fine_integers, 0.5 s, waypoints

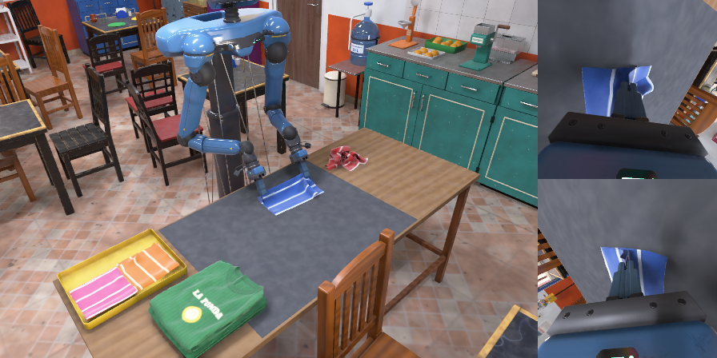R 370 -139 855, 58 -5 -81, -81 7 -58, 3. L 401 114 857, 58 -5 -81, 81 -7 58, 3. Base. Camera 1600 -1104 1981, -64 52 -56, 65 76 -3
37004,-13939,85514,-17956,19571,-6267,256,40090,11391,85653,19388,17709,5699,308,0,0,0

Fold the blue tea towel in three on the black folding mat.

34919,-13458,83614,-17764,19647,-6344,167,37788,11918,83734,19446,17480,5642,0,-3,-19,-3
